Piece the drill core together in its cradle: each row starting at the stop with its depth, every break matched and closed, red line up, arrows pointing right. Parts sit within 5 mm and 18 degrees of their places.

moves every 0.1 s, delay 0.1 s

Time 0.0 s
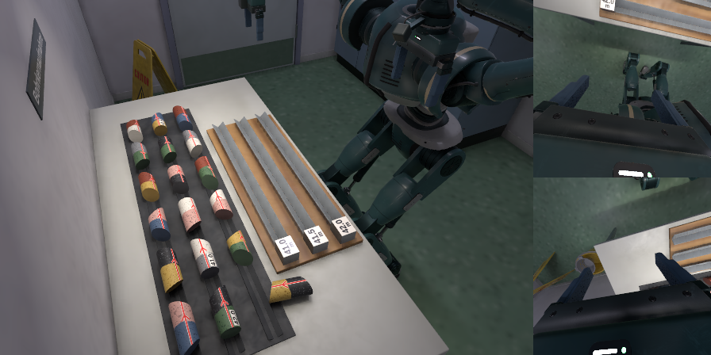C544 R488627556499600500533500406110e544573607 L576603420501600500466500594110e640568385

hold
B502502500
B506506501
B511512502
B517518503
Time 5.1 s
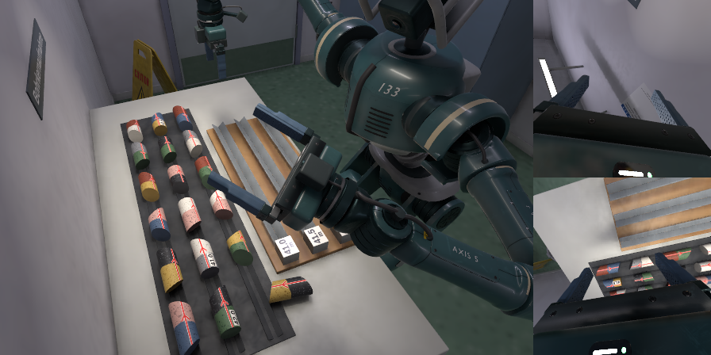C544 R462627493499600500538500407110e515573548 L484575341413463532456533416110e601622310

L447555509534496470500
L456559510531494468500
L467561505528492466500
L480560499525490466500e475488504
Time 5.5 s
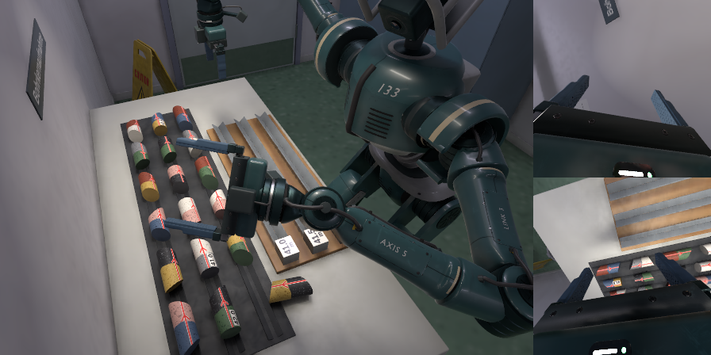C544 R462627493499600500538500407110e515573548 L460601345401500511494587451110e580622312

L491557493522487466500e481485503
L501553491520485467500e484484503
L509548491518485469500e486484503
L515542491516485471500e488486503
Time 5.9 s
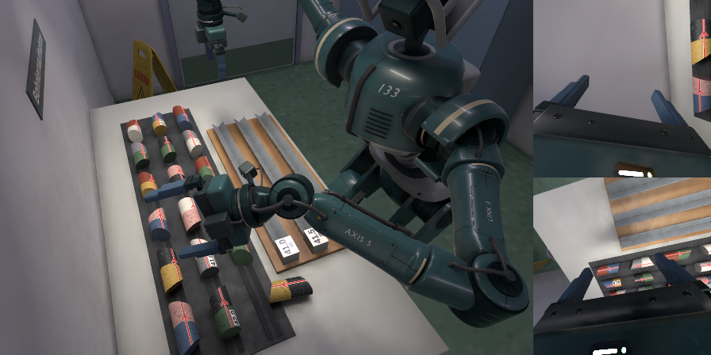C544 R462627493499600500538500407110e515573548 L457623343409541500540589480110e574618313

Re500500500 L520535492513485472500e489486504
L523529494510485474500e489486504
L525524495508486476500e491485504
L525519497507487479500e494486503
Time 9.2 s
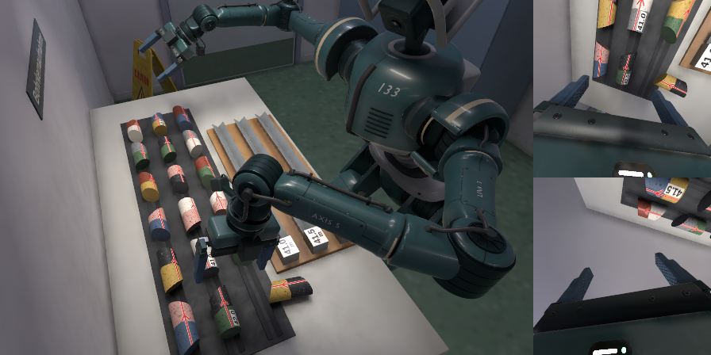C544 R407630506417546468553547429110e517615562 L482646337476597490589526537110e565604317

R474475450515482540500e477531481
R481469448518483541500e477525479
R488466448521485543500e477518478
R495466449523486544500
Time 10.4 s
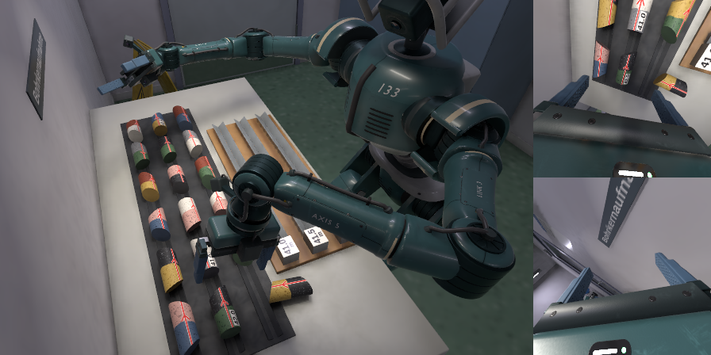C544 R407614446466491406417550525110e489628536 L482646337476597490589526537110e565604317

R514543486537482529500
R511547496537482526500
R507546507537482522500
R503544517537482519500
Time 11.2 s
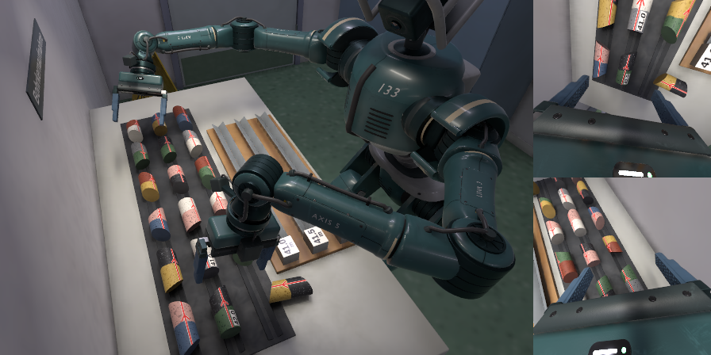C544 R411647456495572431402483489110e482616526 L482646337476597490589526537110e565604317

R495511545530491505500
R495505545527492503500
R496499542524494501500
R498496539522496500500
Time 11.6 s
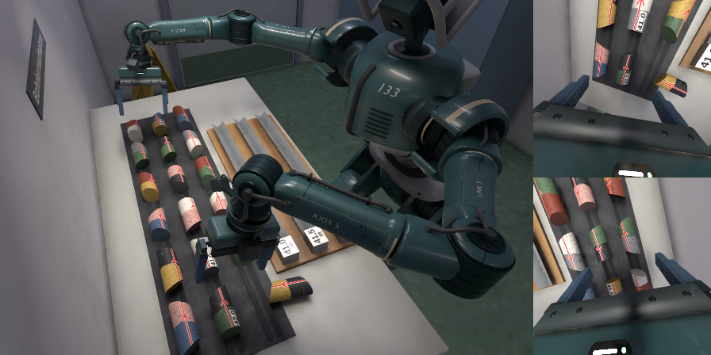C544 R409651478498595470406488467110e480607521 L482646337476597490589526537110e565604317

R499493534519497500500
R499492529516498500500
R500492524512499499500
R501494518509499499500
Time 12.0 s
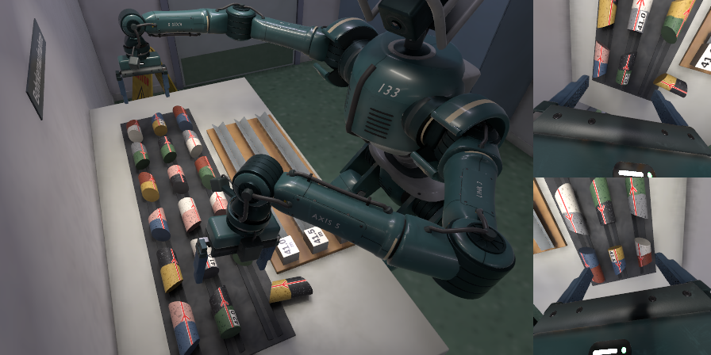C544 R409647491499600494408497462110e480603518 L482646337476597490589526537110e565604317

R500495512506500500500
R500498506504500500500
hold
hold
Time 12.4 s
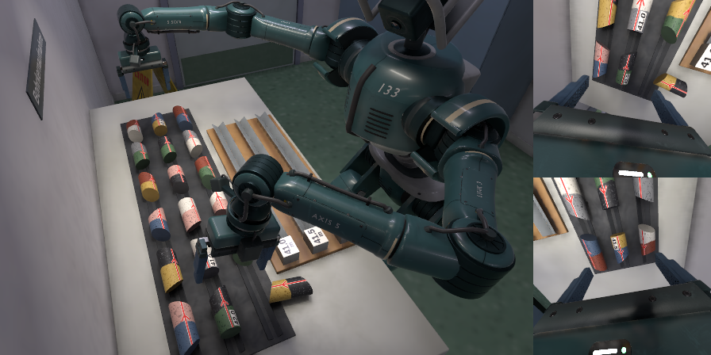C544 R410646494500600500408500462110e480602518 L482646337476597490589526537110e565604317

hold
R500510500500500500460
R500522500500500500460
R500534500499500499460
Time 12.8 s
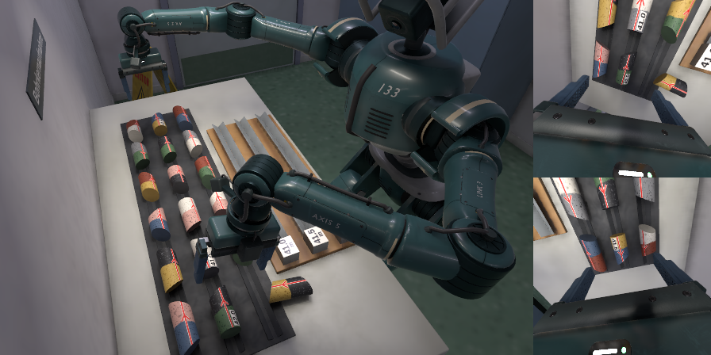C544 R410649494500600500408500462099e480603518 L483646337476597490589526537110e565604317

R500539500499500500461
R500535500
R500525500
R500513499
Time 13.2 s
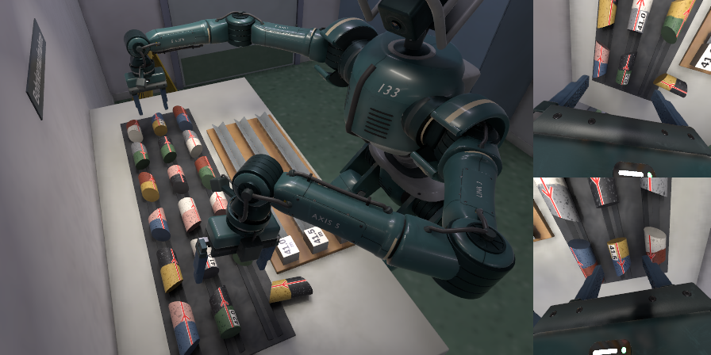C544 R410664494500600500408500462063e480609520 L482646337476597490589526537110e565604317

hold
R500500500
R500500500
R500501500
R501509502500501500500
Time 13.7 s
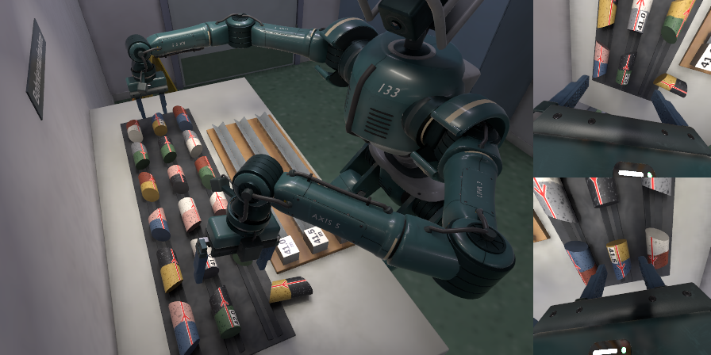C544 R410666494500600500408500462056e480611520 L482646337476597490589526537110e565604317

R502517505
R502524505500501499500
R501526504
R500521501
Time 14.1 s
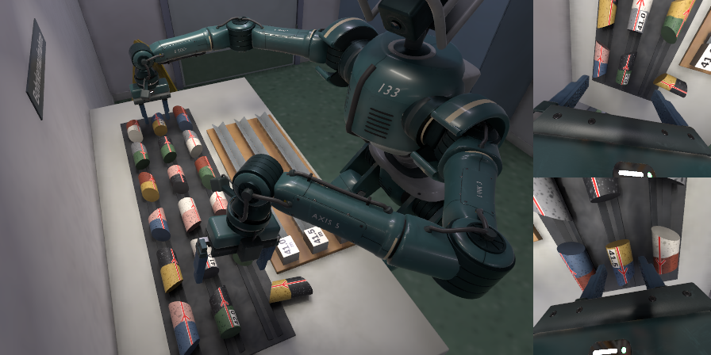C544 R410675496501600500407501463056e480615521 L482646337476597490589526537110e565604317

R500513500
hold
R500501500
R500500500
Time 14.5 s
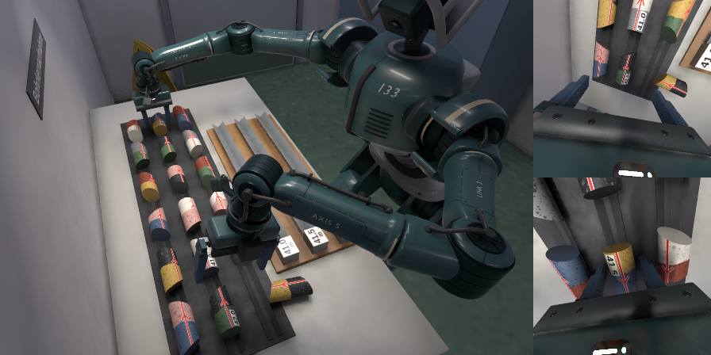C544 R410679496501600500407500463056e480616521 L482646337476597490589526537110e565604317

hold
R500500500500500500460
R500500500500500500460
R500500500500500500460
R500500500500500500460
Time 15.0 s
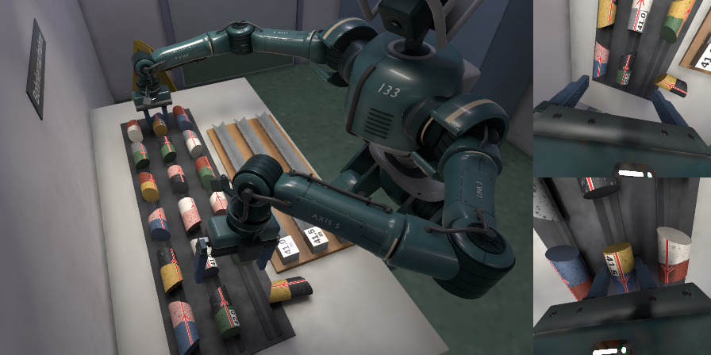C544 R410679496500600500407500463041e480616521 L482646337476597490589526537110e565604317

R501498500500500500490
R500488500500500500490
R501474499500500500490
R507462494
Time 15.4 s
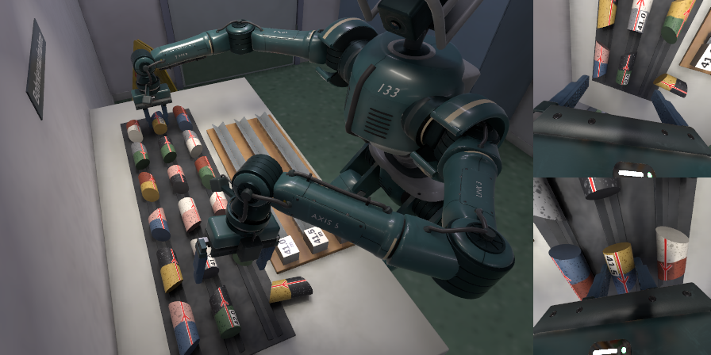C544 R410676496501600500407500463041e480616521 L482646337476597490589526537110e565604317

R514457487
R525466477
R535479468
R540491464
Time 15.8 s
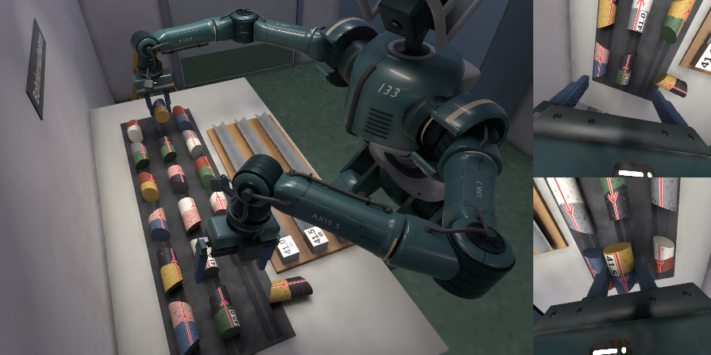C544 R418661488500600500407500463041e482609526 L482646337476597490589526537110e565604317

R541496463
R541498462
R541499462
R541500462
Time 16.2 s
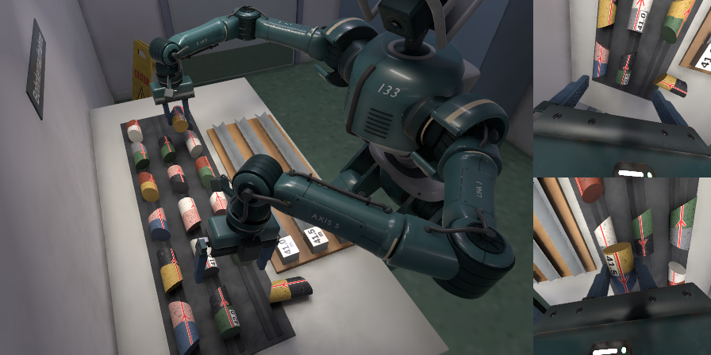C544 R436659473500600500407500463041e484608529 L482646337476597490589526537110e565604317

R542500462499499499500
R542499462e495497489
R541499462e493494483
R541499462
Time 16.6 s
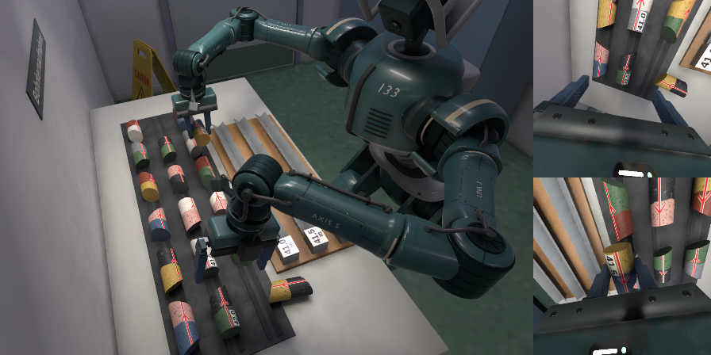C544 R453659456500600500407500462041e482608526 L482646337476597490589526537110e565604317

R541499462
R541499463
R542500463
R542500463
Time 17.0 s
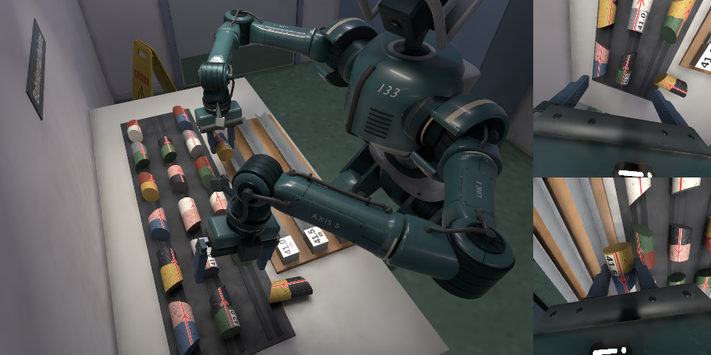C544 R473659438500600500407500462041e478606512 L482646337476597490589526537110e565604317

R541499463
R540499463e496493459
R541499463
R541499463500500499500
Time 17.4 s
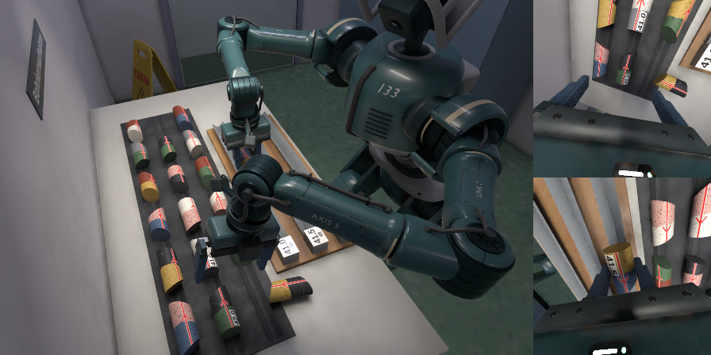C544 R488659423500600500407500462041e476605499 L482646337476597490589526537110e565604317

R541499463
R541499463
R541499464499499500500
R540501464
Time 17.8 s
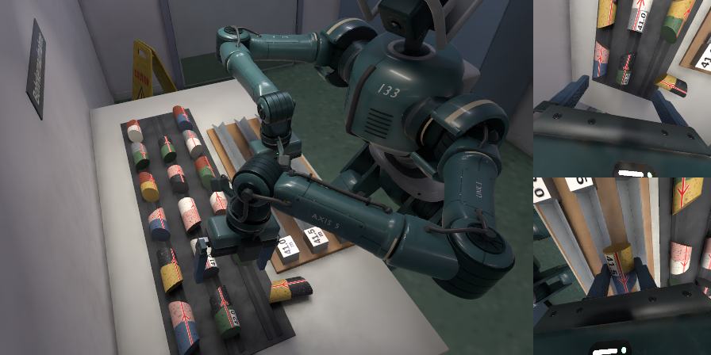C544 R508659405500600500407501462041e478603474 L482646337476597490589526537110e565604317

R537504466
R529508474
R519510484
R509507492
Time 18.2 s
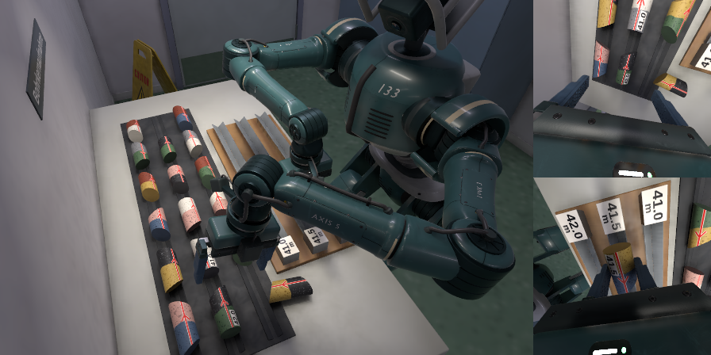C544 R520663394500600500408500462041e484605459 L482646337476597490589526537110e565604317

hold
hold
hold
hold
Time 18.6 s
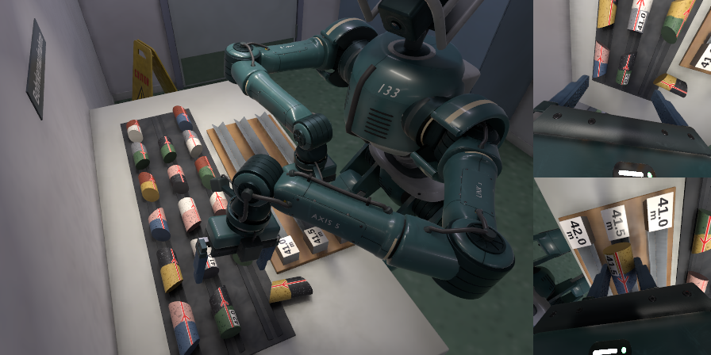C544 R521663393500600500408500462041e484605458 L482646337476597490589526537110e565604317

R499506500
R499514500501501500500
R499516500
R499514499501501501500
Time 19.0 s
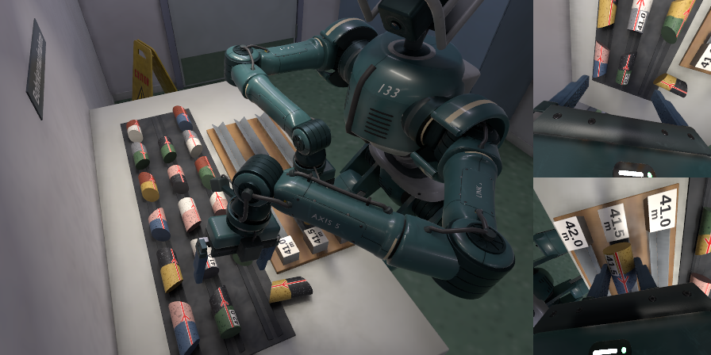C544 R521667393500600501407501463041e484607458 L482646337476597490589526537110e565604317

R499512499
R500510500
R501507499
R501506499
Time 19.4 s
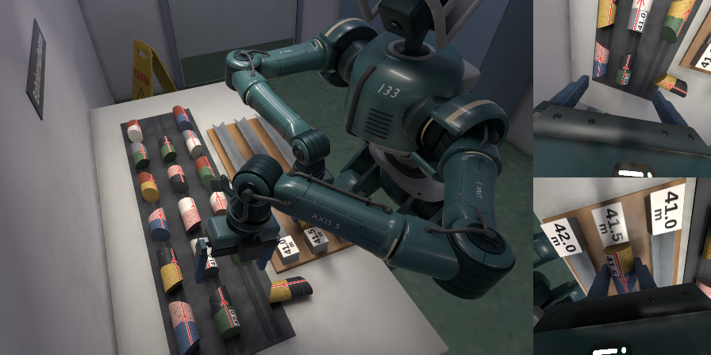C544 R520673392499600501407500463041e484610456 L482646337476597490589526537110e565604317

R500504499
R500502500
hold
hold
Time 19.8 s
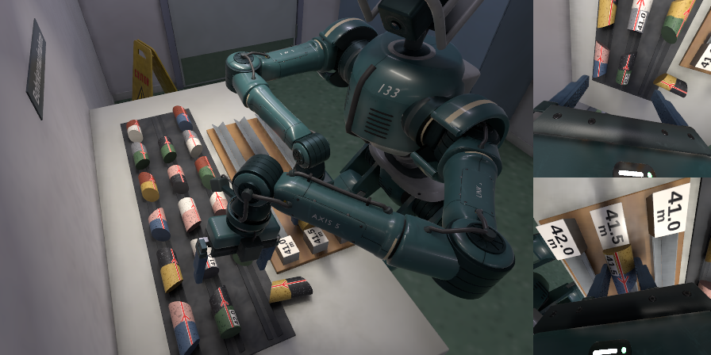C544 R520674392499600501407500463041e484611456 L482646337476597490589526537110e565604317

hold
R500500500500500500515 L492507496500500500460
R500498500 L484515491500500500460
R500488500 L475524486500501500460
R498478501 L469528483500501501460
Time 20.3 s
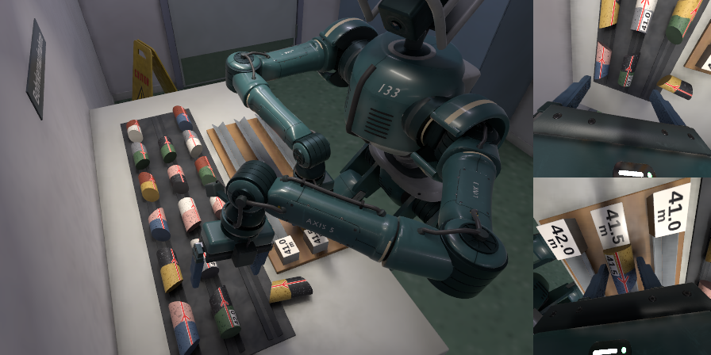C544 R520674392499600501407500463054e484610456 L479649335476597490589526537100e563605318

R488472509500500501500 L467531483500500501465
R478472519499500502500 L468530483
R467480527498500505500 L474525487e480509513
R461489532497500508500 L482518491e485506510
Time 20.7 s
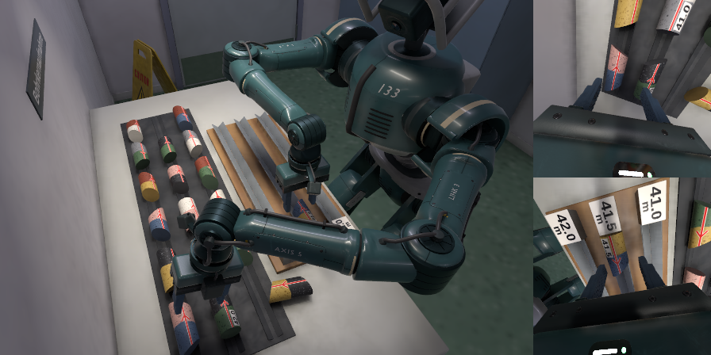C544 R516663396498600500407498463056e482604462 L466662328476597491589526537064e553611323

R458495534496500510500 L490508495e491501506
R458497535495499511500 Le496500502
R458498534495499511500 L500499500
R457498534496500510500 L501500500500500500500
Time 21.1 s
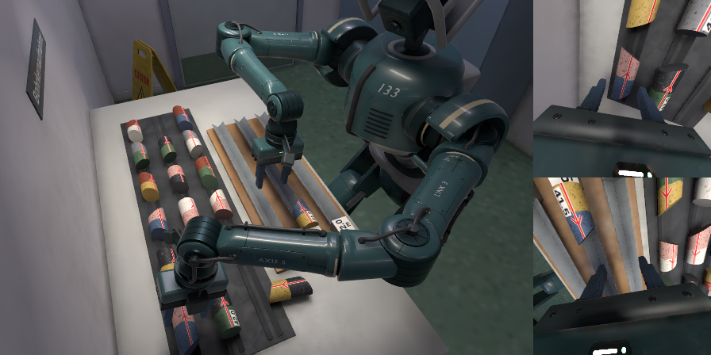C544 R496660413482598493409481463056e476601488 L460666326476597490589526537056e549613326

R457498534496500510500e501497549
R458498534496500510500
R458497534496500511500
R458497534496500510500
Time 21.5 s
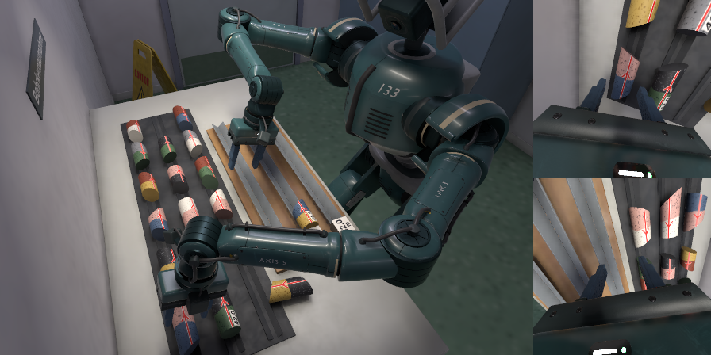C544 R480659426470594487413467464056e477600504 L461666326476597490589526537056e549613326

R459497534496500509500
R462498533497500507500
R470498526499500504500
R478499518500500502500
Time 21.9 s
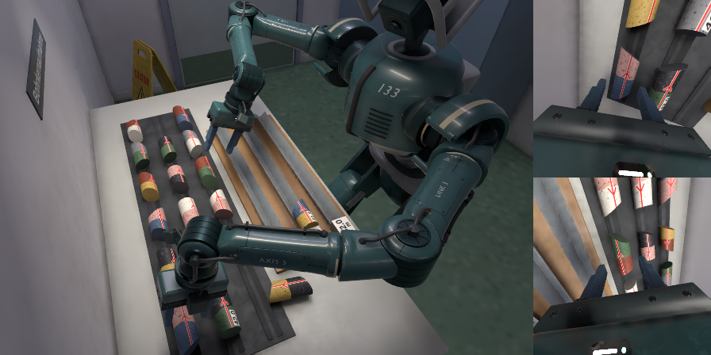C544 R461658442457588482418453467056e484604528 L461666326476597490589526537056e549613326

R489500510
R497500504
hold
hold
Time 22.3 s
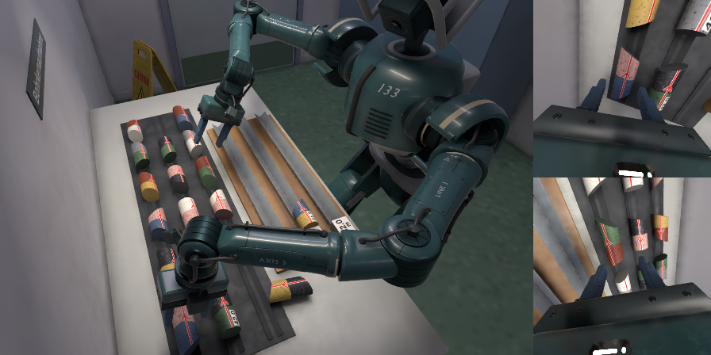C544 R457658446456588482419453466056e485605530 L461666326476597490589526537056e549613326

L498509501
L496519502499500500500
L495527501
L495527499
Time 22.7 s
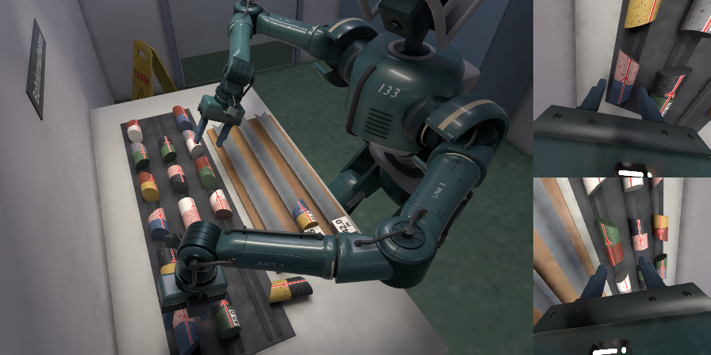C544 R457658446456588482419453466056e485605530 L459673327476597490589526536056e547616327

L496521499
L497513499
L498506500
hold
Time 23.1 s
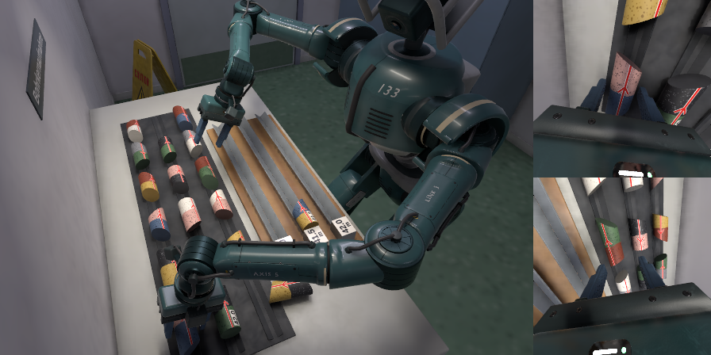C544 R457658446456588482419453466056e485605530 L458680326476596490589526536056e546619328

L500500500
hold
L500500500500500499460
L500500500500500499460
L500500500500500500460
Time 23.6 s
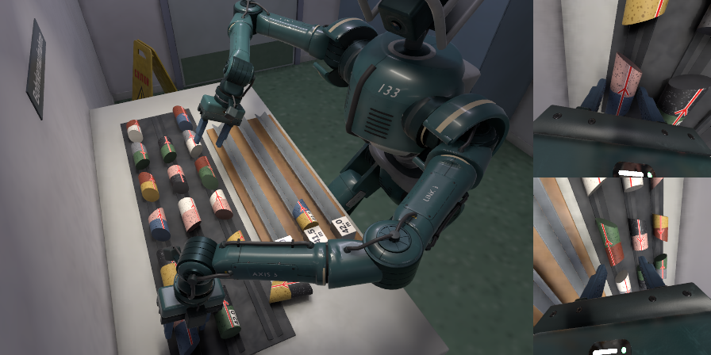C544 R457658446456588482419453466056e485605530 L458680326477597490590526536046e546619329

L501500500500500500460
L500500499499500500490
L500500499500500500490
L500498499500500500490
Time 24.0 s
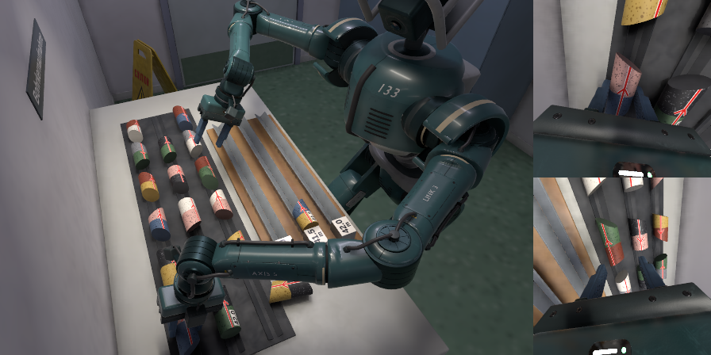C544 R457658446456588482419453466056e485605530 L458680326477597490590526536042e546619329

L500487499
L500474501
L503461507
R500500500 L509456515e507476494
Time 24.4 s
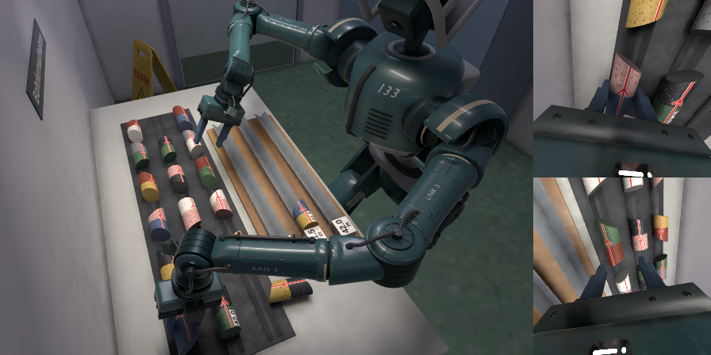C544 R457658446456588482419453466056e485605530 L458673326477597489590526536042e546617328

L517463528501500499500
L524476539502500497500
L528489545503500496500
L529495547503500496500
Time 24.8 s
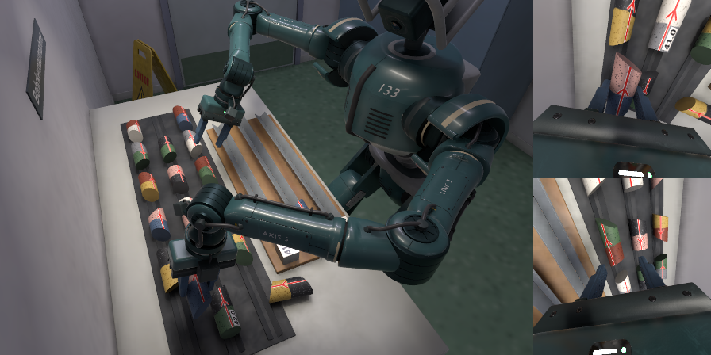C544 R457658446456588482419453466056e485605530 L468659342480597491590522537042e551609324

L530499547502500495500
L529499548502500495500e499496501
L529500549503500495500e498494502
Re500496499 L530500549503501495500
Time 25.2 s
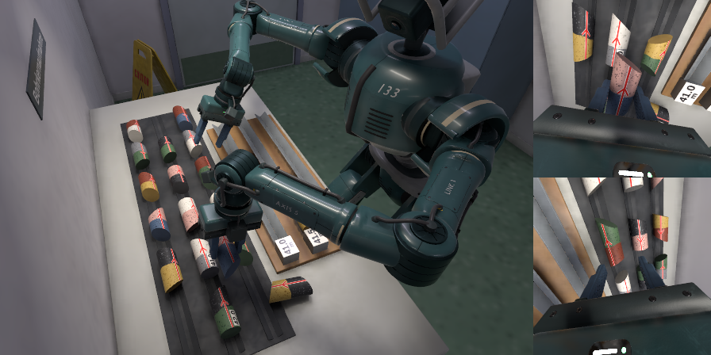C544 R457658446456588482419453466056e485605530 L479659359485599493591516537042e552608324

L530500548503501495500
L529500548503500496500
L530501548503500496500
L530500548503500495500
